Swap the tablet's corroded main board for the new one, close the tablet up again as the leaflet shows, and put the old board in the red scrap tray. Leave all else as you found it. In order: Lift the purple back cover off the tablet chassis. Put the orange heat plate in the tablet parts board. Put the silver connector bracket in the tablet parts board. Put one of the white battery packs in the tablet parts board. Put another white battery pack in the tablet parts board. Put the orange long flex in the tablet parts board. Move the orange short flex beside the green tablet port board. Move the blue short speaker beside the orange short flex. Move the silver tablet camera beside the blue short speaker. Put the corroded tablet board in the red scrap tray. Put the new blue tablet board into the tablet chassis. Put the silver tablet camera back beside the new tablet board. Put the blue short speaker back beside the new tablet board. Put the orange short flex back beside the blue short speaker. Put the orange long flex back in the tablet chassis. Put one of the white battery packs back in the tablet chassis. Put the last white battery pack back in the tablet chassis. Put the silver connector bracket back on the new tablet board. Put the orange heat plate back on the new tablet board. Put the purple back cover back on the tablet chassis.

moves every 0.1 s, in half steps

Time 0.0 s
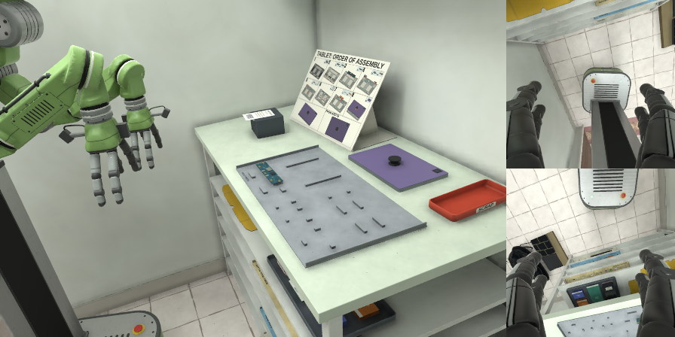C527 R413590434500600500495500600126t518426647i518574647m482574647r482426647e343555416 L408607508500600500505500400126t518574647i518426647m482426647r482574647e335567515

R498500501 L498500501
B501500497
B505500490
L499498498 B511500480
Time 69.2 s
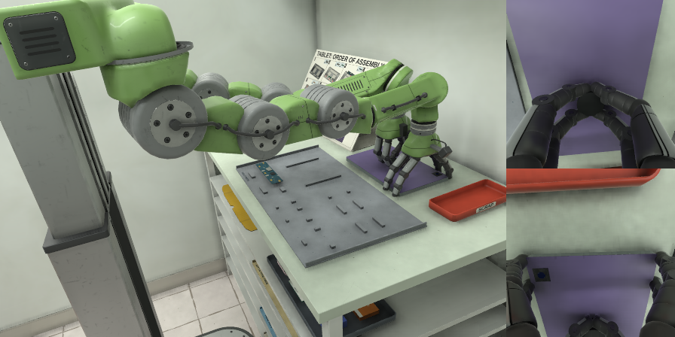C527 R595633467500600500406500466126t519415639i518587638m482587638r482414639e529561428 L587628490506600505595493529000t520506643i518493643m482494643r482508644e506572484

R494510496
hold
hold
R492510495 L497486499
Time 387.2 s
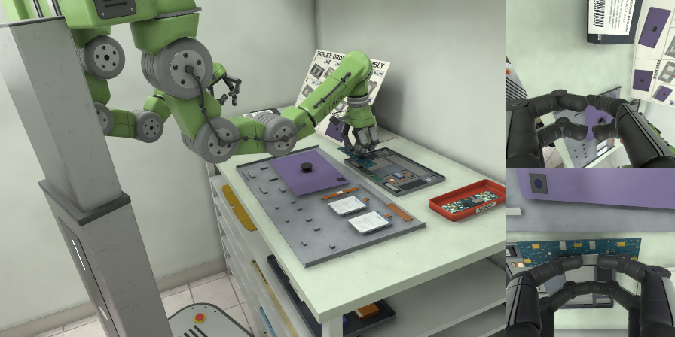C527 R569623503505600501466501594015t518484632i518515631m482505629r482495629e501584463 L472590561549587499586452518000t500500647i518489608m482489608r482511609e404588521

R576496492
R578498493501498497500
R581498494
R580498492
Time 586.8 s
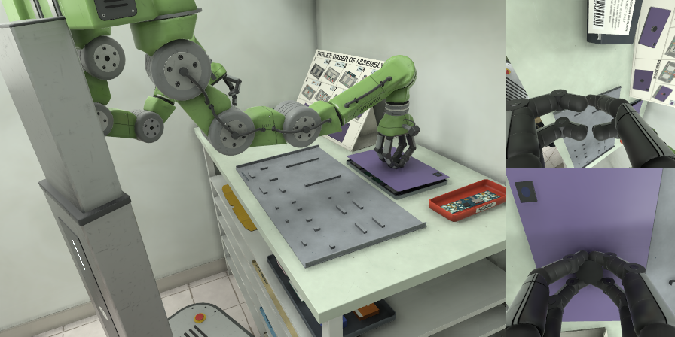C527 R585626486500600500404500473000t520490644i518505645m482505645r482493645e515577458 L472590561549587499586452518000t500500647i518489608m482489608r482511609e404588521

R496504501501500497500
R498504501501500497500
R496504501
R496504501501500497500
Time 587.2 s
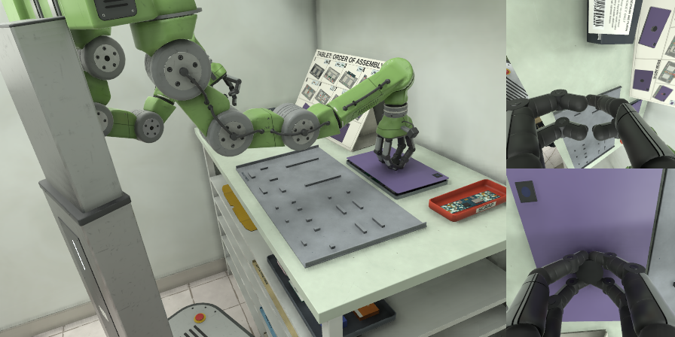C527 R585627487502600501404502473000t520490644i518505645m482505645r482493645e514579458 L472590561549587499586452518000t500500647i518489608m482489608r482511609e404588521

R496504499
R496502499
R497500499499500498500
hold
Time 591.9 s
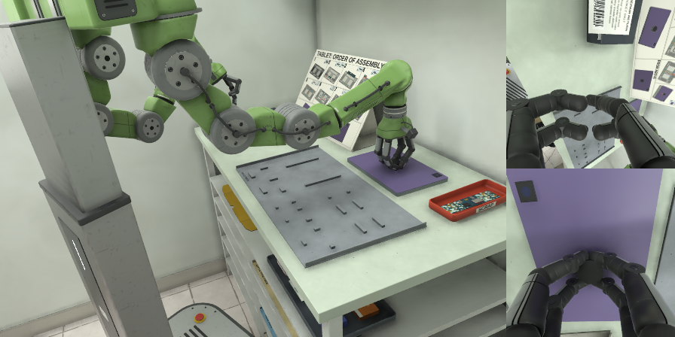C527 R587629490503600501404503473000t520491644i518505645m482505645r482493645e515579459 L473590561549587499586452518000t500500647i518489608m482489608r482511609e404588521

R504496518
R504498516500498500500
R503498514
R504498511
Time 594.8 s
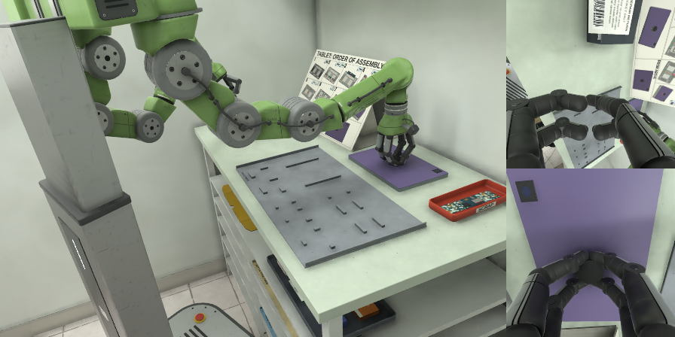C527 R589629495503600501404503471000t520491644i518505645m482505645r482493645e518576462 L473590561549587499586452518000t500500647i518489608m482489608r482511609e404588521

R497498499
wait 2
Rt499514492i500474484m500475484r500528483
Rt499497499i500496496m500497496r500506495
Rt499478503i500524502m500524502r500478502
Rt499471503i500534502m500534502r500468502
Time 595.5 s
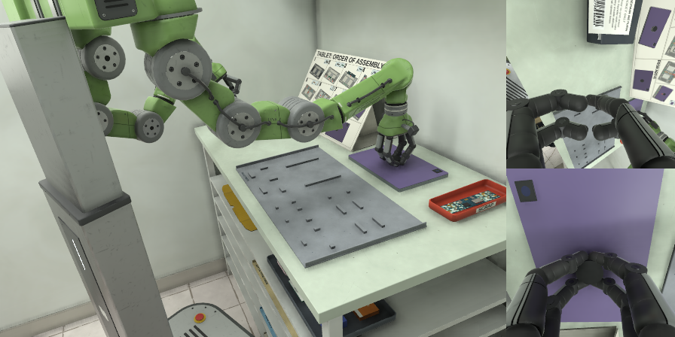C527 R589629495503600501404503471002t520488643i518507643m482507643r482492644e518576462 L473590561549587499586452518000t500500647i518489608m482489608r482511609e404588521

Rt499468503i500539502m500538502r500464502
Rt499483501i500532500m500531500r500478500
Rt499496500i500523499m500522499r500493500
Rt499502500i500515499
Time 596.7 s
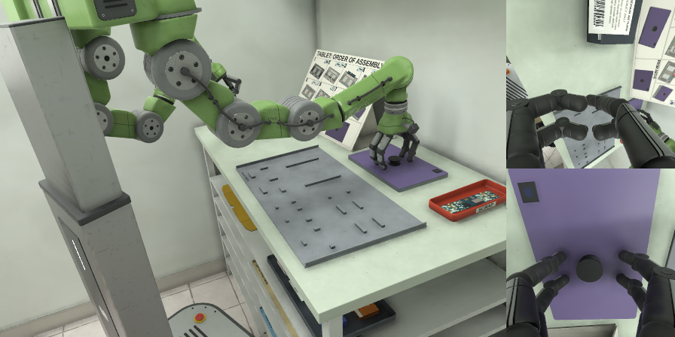C527 R589628495503600501404503472067t519461647i518544646m482543646r482461646e518575462 L472589561549587499586452518000t500500647i518489608m482489608r482511609e404588521

Ri500493501m500493500
Ri500494500
Rm500497500
Ri500496500m500501500
hold
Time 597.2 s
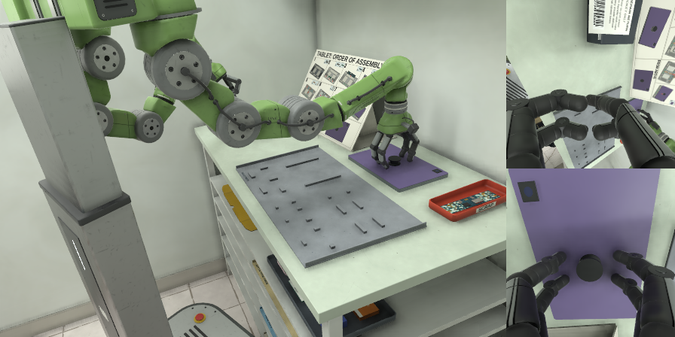C527 R589628495503600501404503472061t519461647i518538647m482537647r482461646e518575462 L472590561549587499586452518000t500500647i518489608m482489608r482511609e404588521

R497492499t500495500i500504500m500507500r500495500e501508502
R497482499t500489500i500512500m500512500r500489500
R497462499t500487500i500516500m500514500r500487500
R497436499i500512500
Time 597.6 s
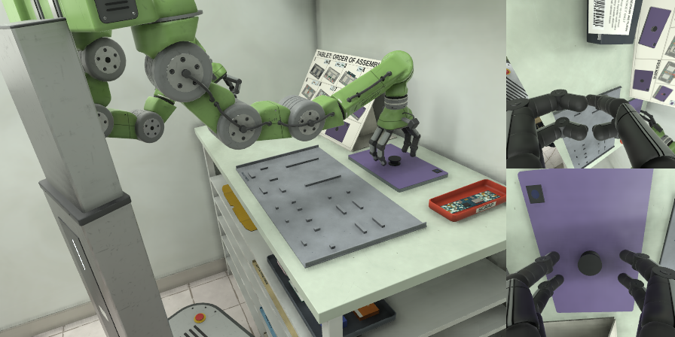C527 R589623495503600501404503471084t519449647i518549647m482550647r482450647e518575462 L473590561549587499586452518000t500500647i518489608m482489608r482511609e404588521

R485424495501500496500
R468420488501500491500
R445432482504500488500
R424448477507500483500e421520471
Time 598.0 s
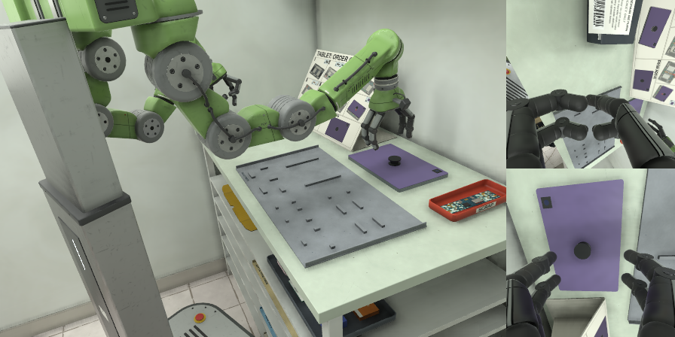C527 R581608493511599504405511472089t519447647i518553647m482553647r482448646e513574460 L472590561549587499586452518000t500500647i518489608m482489608r482511609e404588521

R410462475506500481500
R408466474505500479500
R408470474505500479500
R409468471507500478500
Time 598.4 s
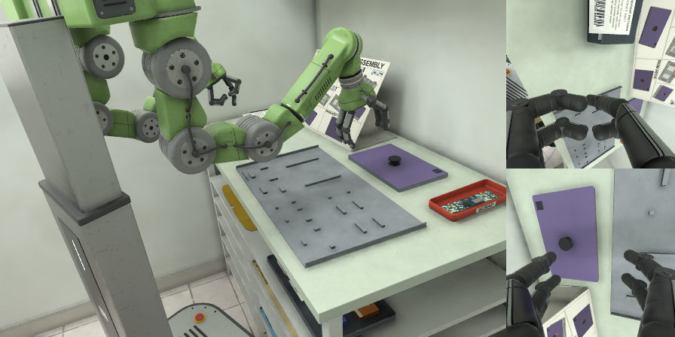C527 R563601488527596509408529473089t519447647i518553647m482553647r482447646e492582453 L472590561549587499586452518000t500500647i518489608m482489608r482511609e404588521

R411470472506500481500
R417472475507500483500
R433478479503500486500
R454484485503500490500
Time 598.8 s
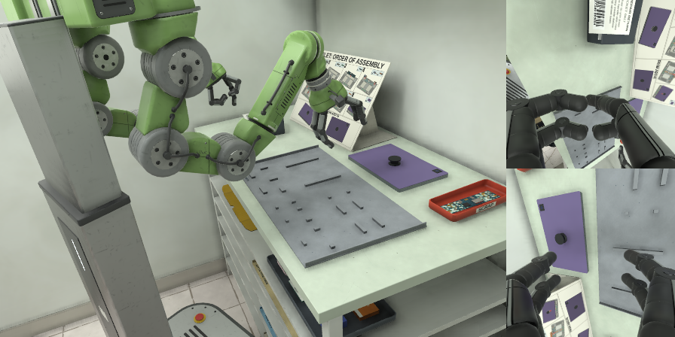C527 R548595483540591513413542474089t519447647i518553647m482553647r482447646e475588445 L472589561549587499586452518000t500500647i518489608m482489608r482511609e404588521

R476492492
R490498497500500500500
hold
R497500499
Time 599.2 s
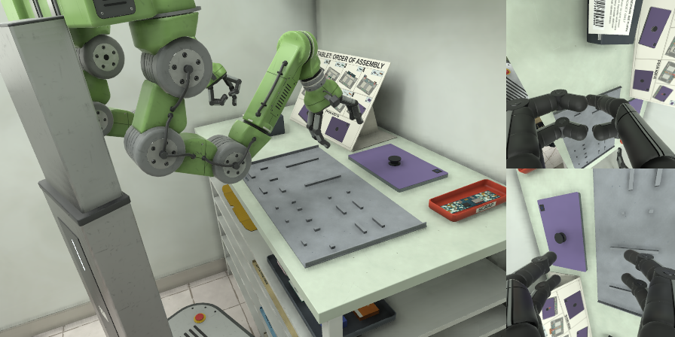C527 R547595483540590513413543475089t519447647i518553647m482553647r482447646e473588444 L472590561549587499586452518000t500500647i518489608m482489608r482511609e404588521

hold
hold
hold
hold
L499500496
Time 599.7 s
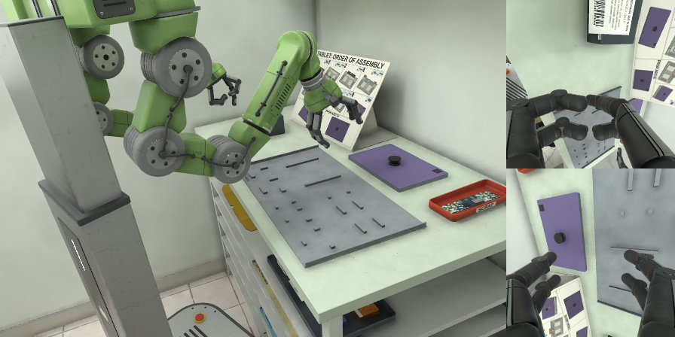C527 R546595482540591513413542475089t519447647i518553647m482553647r482447646e472588444 L472589561549587499586452518000t500500647i518489608m482489608r482511609e404588521

hold
hold
hold
Lt501504501i500499504m500499504r500501504
Lt505522506i500490521m500490521r500510521
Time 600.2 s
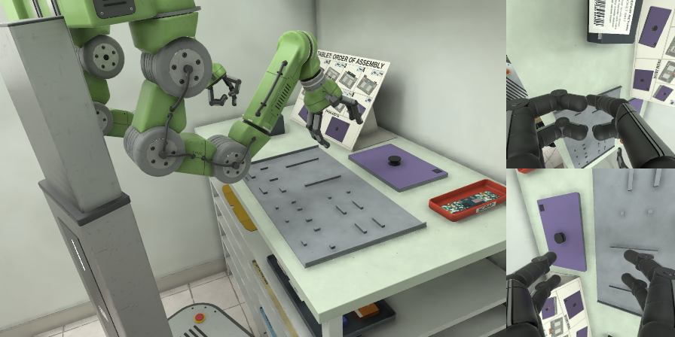C527 R546595483540591513413542475089t519447647i518553647m482553647r482447646e472588444 L472590561549587499586452518000t500500647i518489609m482489609r482511609e404588521

Lt510546507i500467537m500467537r500533537
Lt515562500i500450533m500450533r500550533
Lt513547496i500448517m500448517r500552517
Lt508531492m500466503
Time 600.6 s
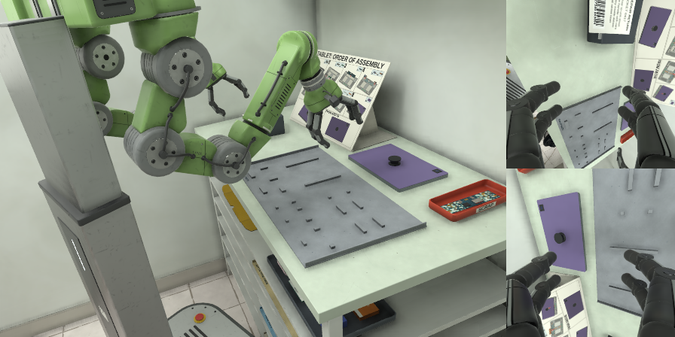C527 R546595483540591513413542475089t519447647i518553647m482553647r482447646e472588444 L472590561549587499586452518102t514560652i518442648m482443648r482557648e404588521

Lt504514495i500484498m500483498r500517498
Lm500494499
Lm500498500
Li500499500
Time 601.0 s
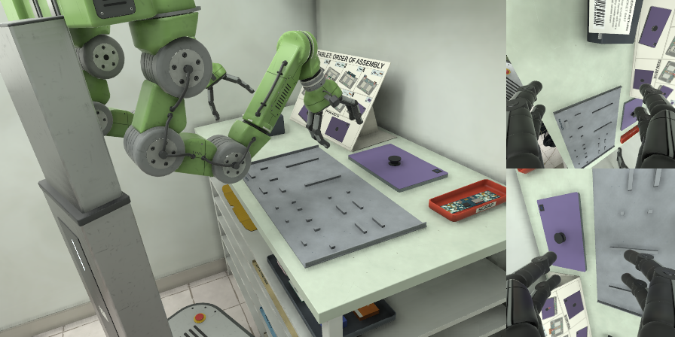C527 R546595483540591513413542475089t519447647i518553647m482553647r482447646e472588444 L472590561549587499586452518126t518574647i518427646m482426646r482574647e404588521

hold
hold
hold
hold
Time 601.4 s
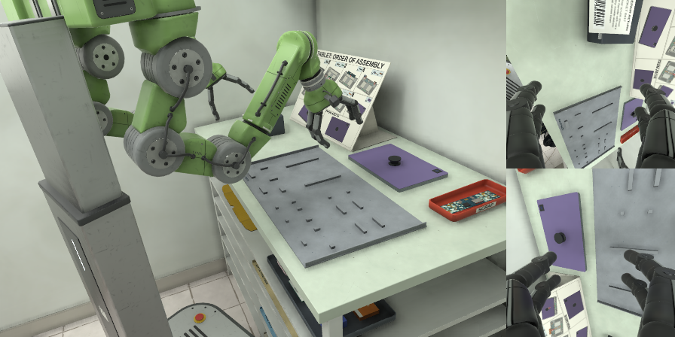C527 R546595483540591513413542475089t519447647i518553647m482553647r482447646e472588444 L472590561549587499586452518126t518574646i518426646m482426647r482574646e404588521

hold
hold
hold
hold
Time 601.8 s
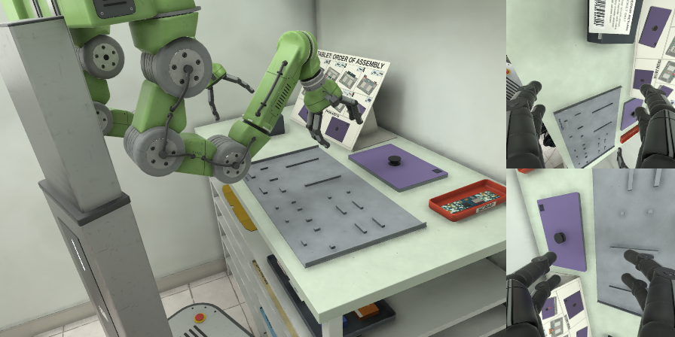C527 R546595483540591513413542475089t519447647i518553647m482553647r482447646e472588444 L472590561549587499586452518126t518574646i518426646m482426647r482574646e404588521

done
